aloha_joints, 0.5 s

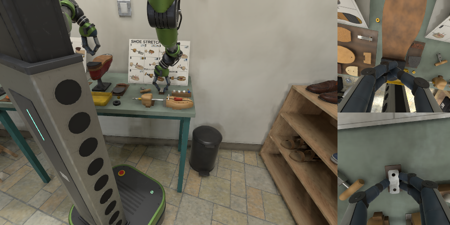R joints -21 24 37 42 -72 65, 485 5 822, 0 0 -100, 46 -89 0, 17, tips 0 -17 145, 12 18 146, -12 17 147. L joints 47 -15 119 42 -110 88, 310 367 1027, 0 0 -100, 54 -84 0, 0, tips 0 0 142, 12 0 145, -12 -2 145. Torso joints 833. Base. Camera -292 -503 1265, 72 42 -56, 52 -86 2
[0.823, -0.263, 2.081, 0.726, -1.923, 1.540, 0.00, 0.000, 0.000, 0.142, 0.012, 0.000, 0.145, -0.012, -0.002, 0.145, -0.359, 0.411, 0.648, 0.733, -1.254, 1.139, 0.14, 0.000, -0.017, 0.145, 0.012, 0.018, 0.146, -0.012, 0.017, 0.147, 0.833, 0.000, 0.000, 0.000]

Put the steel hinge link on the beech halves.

[0.823, -0.264, 2.082, 0.726, -1.923, 1.540, 0.00, 0.000, -0.019, 0.130, 0.012, 0.017, 0.135, -0.012, 0.015, 0.136, -0.358, 0.377, 0.739, 0.721, -1.298, 1.179, 0.02, 0.000, -0.007, 0.141, 0.012, 0.010, 0.143, -0.012, 0.008, 0.144, 0.833, 0.000, 0.000, 0.000]
